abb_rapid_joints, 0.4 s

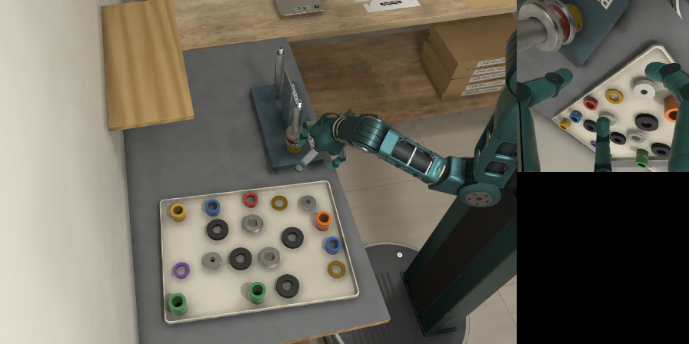R joints 27 -11 124 -32 -67 -122, 366 -206 117, 33 -15 -93, -16 96 -21, 87, tips 0 -48 153, 54 31 153, -40 23 152. Torso joints 836. Base. Camera 645 484 1124, -12 -55 -83, -98 19 2
MoveAbsJ [27.2,-11.3,123.8,-32.2,-67.5,-122.0], vmax, fine, tool0;
g_MoveTo 87.4;
Set_thumb [0.0,-47.5,152.5];
Set_index [53.5,30.9,152.7];
Set_middle [-40.4,23.3,151.9];
Set_torso [836.2];
Set_base [0.0,0.0,0.0];

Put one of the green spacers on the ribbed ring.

MoveAbsJ [13.9,-3.7,118.0,-30.2,-76.7,-130.4], vmax, fine, tool0;
g_MoveTo 82.4;
Set_thumb [0.0,-47.4,152.7];
Set_index [46.2,26.6,152.5];
Set_middle [-40.9,23.2,151.9];
